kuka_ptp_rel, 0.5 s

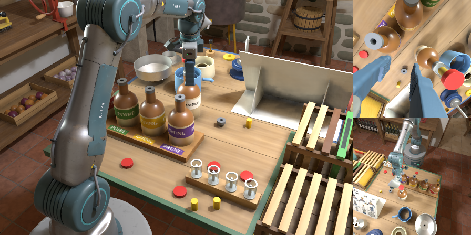R joints 24 28 84 4 63 63, 596 -239 243, 10 1 -99, 99 3 10, 48. Torso joints 89. Base. Camera -410 -293 829, 79 9 -61, 8 -100 -4

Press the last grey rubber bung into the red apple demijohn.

PTP_REL {A1 6.48, A2 12.11, A3 -12.26, A4 0.65, A5 0.49, A6 -6.74}
